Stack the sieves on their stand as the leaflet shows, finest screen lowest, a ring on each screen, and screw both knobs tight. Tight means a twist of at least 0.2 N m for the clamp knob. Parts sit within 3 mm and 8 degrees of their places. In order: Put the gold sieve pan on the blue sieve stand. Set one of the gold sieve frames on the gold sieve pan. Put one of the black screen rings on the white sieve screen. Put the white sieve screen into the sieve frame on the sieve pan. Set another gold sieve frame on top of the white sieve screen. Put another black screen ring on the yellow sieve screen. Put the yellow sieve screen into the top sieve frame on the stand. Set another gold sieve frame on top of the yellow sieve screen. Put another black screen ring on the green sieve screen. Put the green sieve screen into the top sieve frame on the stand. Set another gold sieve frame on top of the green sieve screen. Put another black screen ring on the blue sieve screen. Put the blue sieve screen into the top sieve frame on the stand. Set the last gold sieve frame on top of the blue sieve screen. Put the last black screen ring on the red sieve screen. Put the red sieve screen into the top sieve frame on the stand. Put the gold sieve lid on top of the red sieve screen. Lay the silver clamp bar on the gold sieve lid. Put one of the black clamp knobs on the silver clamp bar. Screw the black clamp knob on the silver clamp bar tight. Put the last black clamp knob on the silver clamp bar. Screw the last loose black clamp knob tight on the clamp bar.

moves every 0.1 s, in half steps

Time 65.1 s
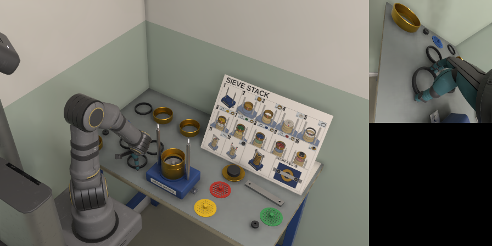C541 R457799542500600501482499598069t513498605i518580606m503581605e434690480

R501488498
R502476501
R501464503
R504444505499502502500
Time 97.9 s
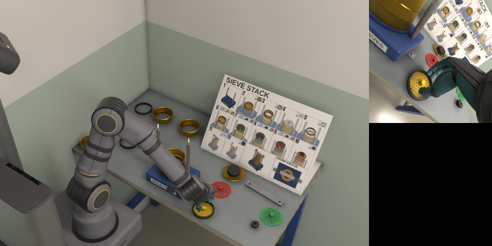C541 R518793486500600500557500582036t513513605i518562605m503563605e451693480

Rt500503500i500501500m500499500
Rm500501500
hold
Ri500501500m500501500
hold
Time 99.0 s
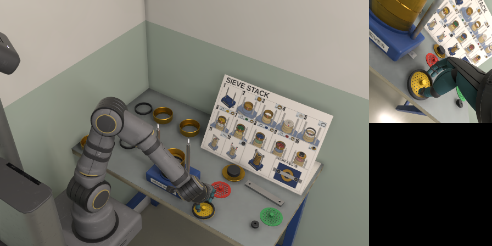C541 R518793486500600500557500582048t513510605i518570605m503570605e451693479

Rt500482499i500518499m500518500
Rt500482496i500517496m500518498
Ri500511497
hold
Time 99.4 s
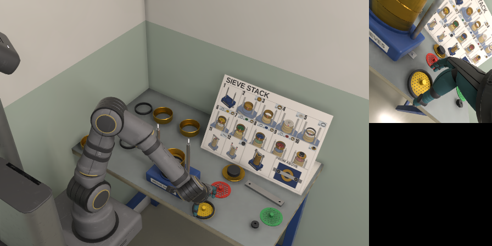C541 R518793486500600500557500582081t513489602i518590603m503591604e451693479

Rt500497499
R500500500
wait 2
R500510500
R500522500
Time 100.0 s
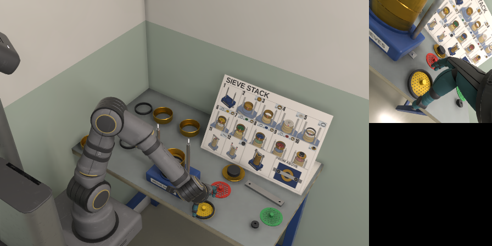C541 R518793486500600500557500582081t513486601i518593603m503593603e451693479

R500530500
R500532500
R500524500
hold
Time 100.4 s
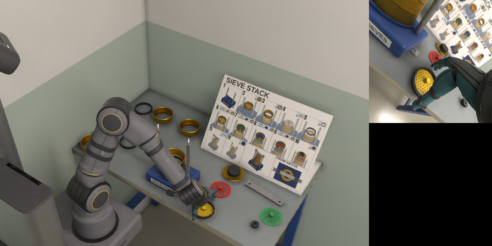C541 R518797485500600500557500582081t513486601i518592603m503593603e454695482

hold
Rt500503502i500497502m500498502
Rt500508503i500491503m500492502
Rt500512503i500488503m500488502
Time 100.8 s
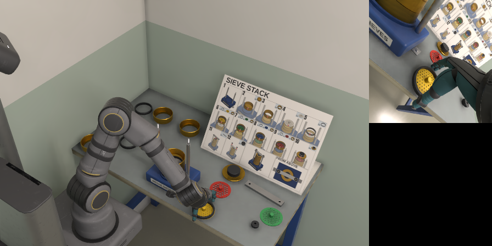C541 R518798485500600500557500582081t512487602i518591603m503592604e455695482

Rt500511502i500490502m500488501
Ri500494500m500490500
Rt500496499i500501500m500496500
Rt500509502i500497501m500499500
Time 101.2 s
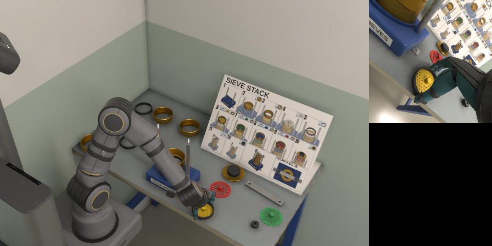C541 R518798485500600500557500582073t513495604i518581605m503580605e455695482

Rt501520502i499491501m500498500
Rt501528501i499485501m500495500
Rt501524500m500493500
Rm500492500
Rt500522500
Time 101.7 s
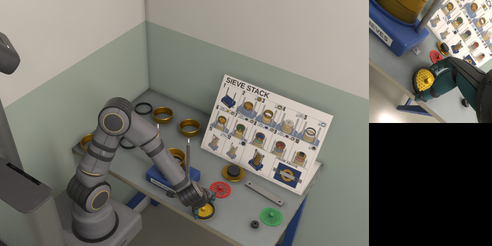C541 R518798485500600500557500582069t513499605i518581606m503581605e455695482

Rm501492500
hold
hold
R501498503
R501496503
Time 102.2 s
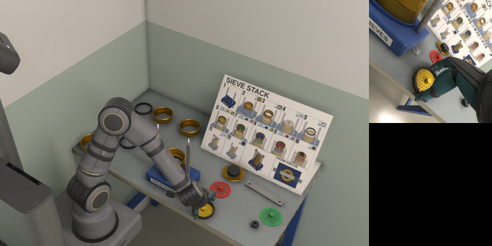C541 R518798485500600500557500582069t513499605i518581606m503581605e455695482

R502492501
R502486501
R502476501
R500470500
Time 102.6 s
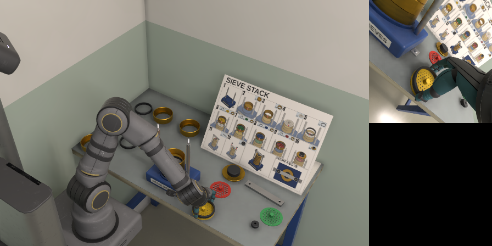C541 R518796486500600500557500582069t513499605i518581606m503581605e453694481

R502470501
R502478501
hold
R503496502
